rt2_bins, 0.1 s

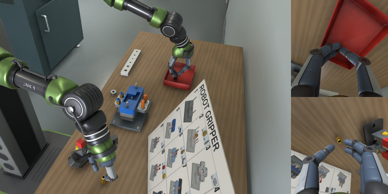R 564 -310 65, -7 5 -100, -82 56 9, 24, tips 0 -21 145, 12 20 146, -12 20 146. L 673 257 42, -9 -4 -100, 92 38 -10, 1, tips 0 9 145, 12 -6 146, -12 -13 147. Base. Camera 770 -655 692, -19 72 -66, 96 28 3

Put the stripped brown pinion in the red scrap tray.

0 128 128 128 128 128 128 207 128 128 128 128 128 128 128 128 128 128 128 128 128 128 128 255 128 130 129 128 127 127 128 125 129 128 128 128
